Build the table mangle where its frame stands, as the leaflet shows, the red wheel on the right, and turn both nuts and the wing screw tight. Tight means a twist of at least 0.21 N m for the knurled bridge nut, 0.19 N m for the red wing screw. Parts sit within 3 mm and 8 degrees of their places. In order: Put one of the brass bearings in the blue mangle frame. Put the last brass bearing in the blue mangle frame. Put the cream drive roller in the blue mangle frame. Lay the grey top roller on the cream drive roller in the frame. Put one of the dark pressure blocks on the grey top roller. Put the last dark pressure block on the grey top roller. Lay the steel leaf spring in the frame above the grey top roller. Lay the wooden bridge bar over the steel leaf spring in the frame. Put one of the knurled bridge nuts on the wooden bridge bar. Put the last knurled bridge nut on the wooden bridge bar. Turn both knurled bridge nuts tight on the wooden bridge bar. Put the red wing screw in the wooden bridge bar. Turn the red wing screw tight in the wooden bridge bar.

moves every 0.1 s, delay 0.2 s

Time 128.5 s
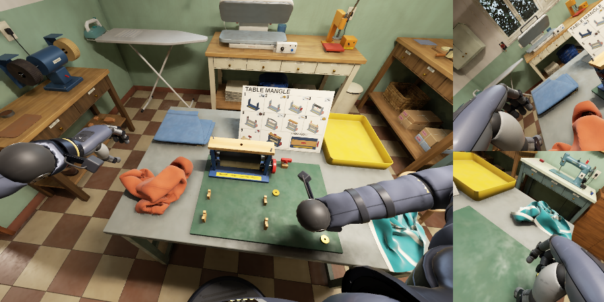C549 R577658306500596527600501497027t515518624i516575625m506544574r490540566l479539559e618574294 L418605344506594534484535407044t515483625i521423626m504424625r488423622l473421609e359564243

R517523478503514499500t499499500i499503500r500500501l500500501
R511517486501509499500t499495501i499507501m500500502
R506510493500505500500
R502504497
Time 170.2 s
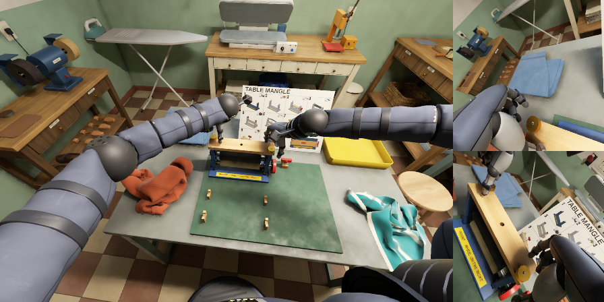C549 R541629367500600500461500592047t515504624i515589626m506544574r490540566l479540559e613551303 L485628384500600500561500420047t515496624i515411625m506457574r490460566l479461560e439574310

hold
hold
L500501500
hold
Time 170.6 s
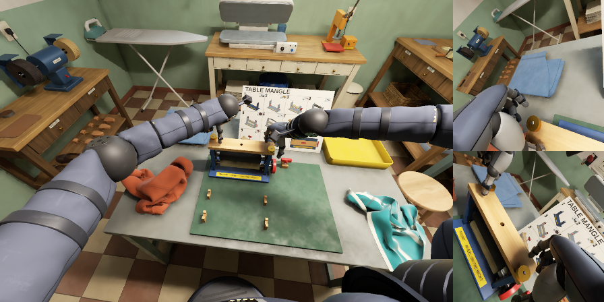C549 R541629367500600500461500592047t515504624i515589626m506544574r490540566l479540559e613551303 L485629384500600500561500420047t515496624i515411625m506457574r490460566l479461560e439574310

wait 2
Li501499500
Lt500503501i502495501m500500510
Lt500509500i505490500m499488532
Lt500514499i506486499m499459547
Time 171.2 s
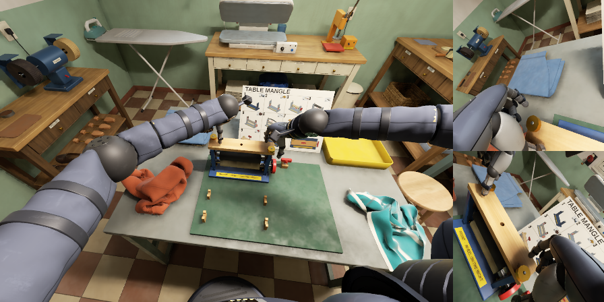C549 R541629367500600500461500592047t515504624i515589626m506544574r490540566l479540559e613551303 L485629384500600500561500420048t515496625i515409626m506457576r490460566l479461560e439574310

Lt500513498i506490499m500445539
Li505493499m501450520
Lm501471504
Lm501487500
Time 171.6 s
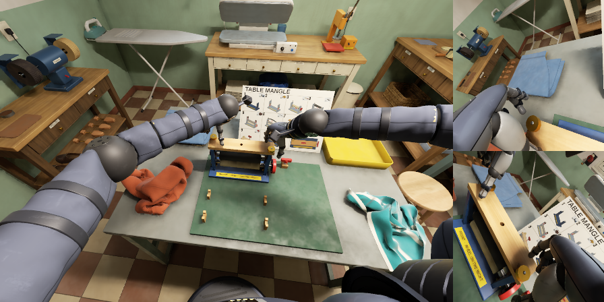C549 R541629367500600500461500592047t515504624i515589626m506544574r490540566l479540559e613551303 L485629384500600500561500420096t515511623i523395625m505406625r490460566l479461560e439574310

hold
Ri500501500
Rt500497501i502505500m500500510
Rt500491501i505511500m499508530
Rt500486499i506513499m499536547
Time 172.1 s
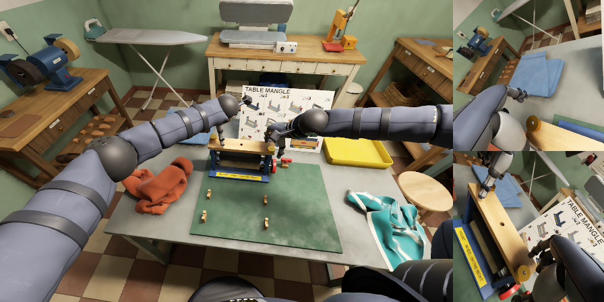C549 R541629367500600500461500592047t515504624i515589626m506544574r490540566l479540559e613551303 L485629384500600500561500420096t515512623i524394624m506394625r490460566l479461560e439574310

Rt500487498i507512498m500559540
Rm501547522
Rm501529503
Rm501513499
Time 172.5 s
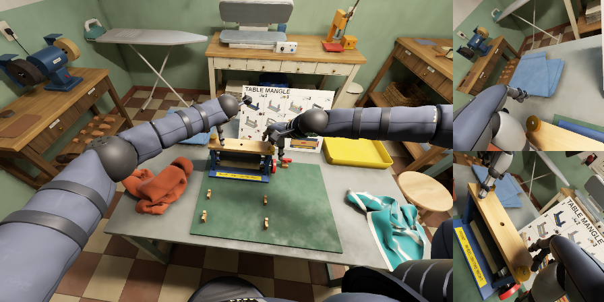C549 R541629367500600500461500592090t515490624i522604625m505585625r490540566l479540559e613551303 L485629384500600500561500420096t515512623i524394624m506394625r490460566l479461560e439574310

hold
R500500500t500507501i500488501m500490500 Lt500493501i500507501m500508500
R500502500500501500500t500512501i500483501m500487500 L500501500t500489501i500512501m500512500
R500503501t500515501i500485501m500488500 L500503500t500486501i500513501m500512500
